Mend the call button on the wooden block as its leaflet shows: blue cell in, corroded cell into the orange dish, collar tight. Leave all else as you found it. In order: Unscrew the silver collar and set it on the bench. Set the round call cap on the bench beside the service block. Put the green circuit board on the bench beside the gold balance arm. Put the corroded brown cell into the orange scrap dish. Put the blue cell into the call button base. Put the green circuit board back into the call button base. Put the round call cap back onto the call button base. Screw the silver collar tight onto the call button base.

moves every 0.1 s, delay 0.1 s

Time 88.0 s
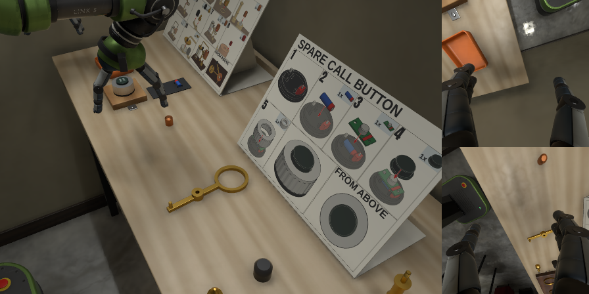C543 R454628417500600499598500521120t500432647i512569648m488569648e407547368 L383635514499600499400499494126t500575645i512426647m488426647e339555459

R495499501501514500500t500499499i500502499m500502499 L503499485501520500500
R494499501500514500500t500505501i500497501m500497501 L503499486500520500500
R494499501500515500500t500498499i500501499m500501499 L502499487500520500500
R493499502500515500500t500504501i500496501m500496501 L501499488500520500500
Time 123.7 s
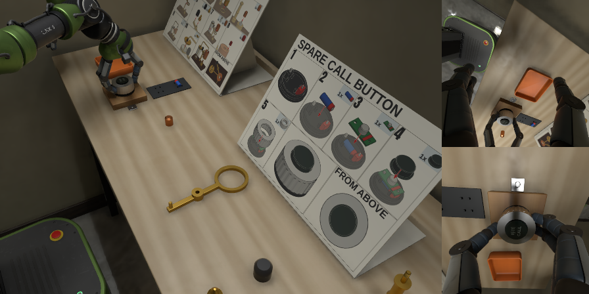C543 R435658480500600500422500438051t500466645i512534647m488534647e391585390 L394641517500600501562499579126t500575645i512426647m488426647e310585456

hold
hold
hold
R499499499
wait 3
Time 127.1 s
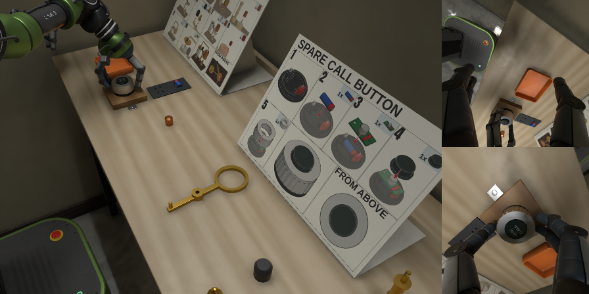C543 R434658479500600501401499517067t500458645i512542647m488541647e393582402 L394641517500600501562499579126t500575645i512426647m488426647e310585456

R499499499499557500500
R499499499500557500500
R499499499500557500500
R500499499500557501500
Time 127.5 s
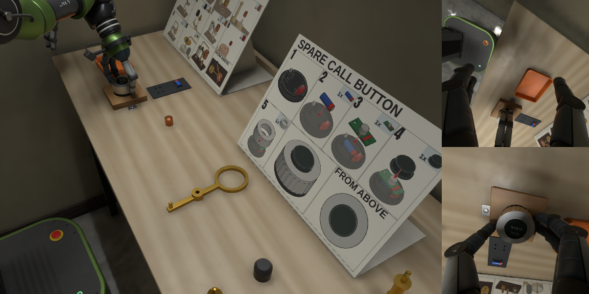C543 R434658480501600501434500575067t500458645i512542647m488541647e398576414 L394641517500600501562499579126t500575645i512426647m488426647e310585456

R500499498499557501500
R500499498499556501500
R499499498499556500500
R499499499500557500500
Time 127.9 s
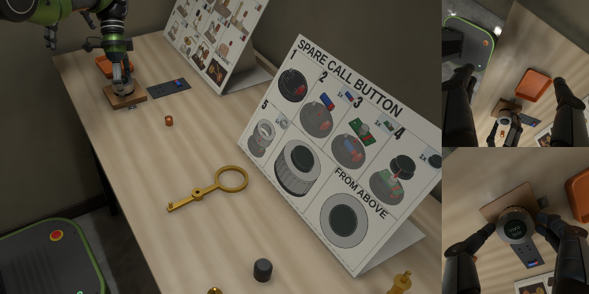C543 R434658480501600501497499600067t500458645i512542647m488542647e404570423 L394641517500600501562499579126t500575645i512426647m488426647e310585456

R499499499500557500500
R500499498500557501500
R500499498500557501500
R500499498501557501500
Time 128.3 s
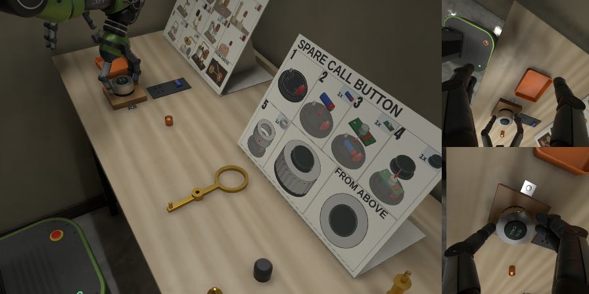C543 R433658480501600500561499579067t500458645i512542647m488542647e409569423 L394641517500600501562499579126t500575645i512426647m488426647e310585456

R500499499501557500500
R499499499500557500500
R499499499500557500500
R499499499501557501500
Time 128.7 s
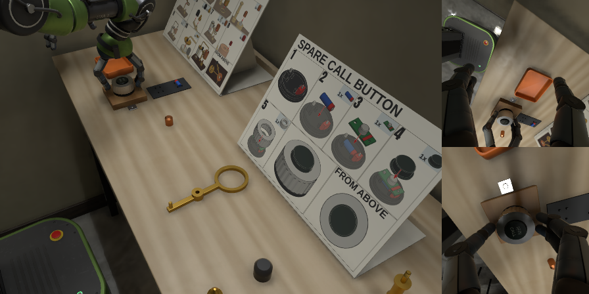C543 R434658481501600499597499522067t500458645i512542647m488542647e409574414 L394641517500600501562499579126t500575645i512426647m488426647e310585456

R499500499501557500500
R500500499501557500500
R500499499501556500500
R500499499501554500500
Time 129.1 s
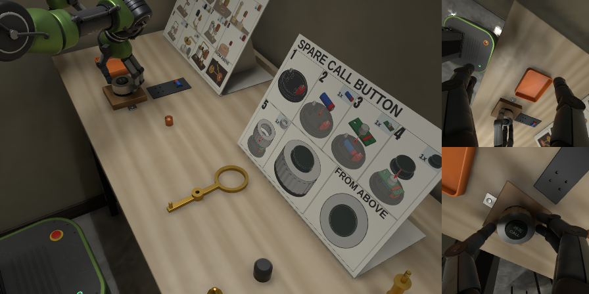C543 R434658481500600498589499455067t500458645i512542647m488542647e404580403 L394641517500600501562499579126t500575645i512426647m488426647e310585456

R499499499501551500500
R499500499501546500500
R499500499501540499500
R500499499501534499500
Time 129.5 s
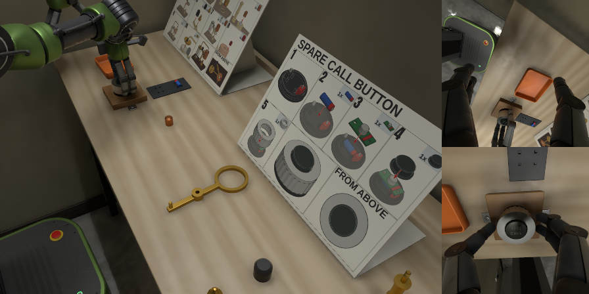C543 R434658480499600499546499411067t500458645i512542647m488542647e397584394 L394641517500600501562499579126t500575645i512426647m488426647e310585456

R500499499501526499500
R499499499500518500500
R499499500500511500500
hold
